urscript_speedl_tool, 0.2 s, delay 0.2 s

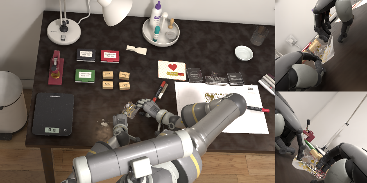R 202 1576 972, -48 79 39, -62 -62 49, 21, tips 13 23 104, 17 56 105, 4 56 105, -11 56 102, -24 58 92. L 127 1611 918, -1 94 35, -2 35 -93, 0, tips 27 -65 80, 24 -92 102, 5 -33 54, -8 -32 50, -18 -32 46. Camera 2360, 10 82 56, 99 -12 0

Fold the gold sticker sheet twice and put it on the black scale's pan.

speedl(in_tool([-0.001, 0.022, 0.012, 0.00, 0.00, 0.00]), a=5) # right
rq_move(198) # right
set_thumb([-0.001, 0.022, -0.001]) # right
set_index([0.000, 0.000, 0.000]) # right
set_middle([0.000, 0.000, 0.000]) # right
set_ring([0.000, -0.017, 0.000]) # right
set_little([0.000, -0.019, 0.000]) # right
speedl(in_tool([0.000, 0.000, 0.000, 0.00, 0.00, 0.00]), a=5) # left
rq_move(255) # left
set_thumb([0.000, 0.000, 0.000]) # left
set_index([0.000, 0.000, 0.000]) # left
set_middle([0.000, 0.000, 0.000]) # left
set_ring([0.000, 0.000, 0.000]) # left
set_little([0.000, 0.000, 0.000]) # left
